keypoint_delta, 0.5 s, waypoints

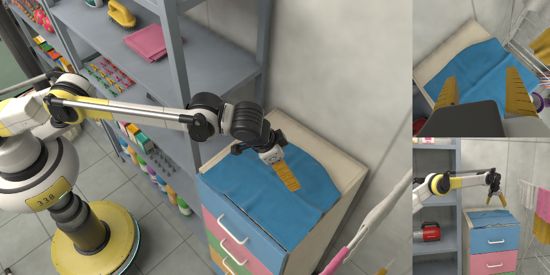R 167 802 525, 46 88 9, 17 1 -99, 111. Camera 1927, -6 78 63, 100 8 0

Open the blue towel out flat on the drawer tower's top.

R470547479464499515527496544
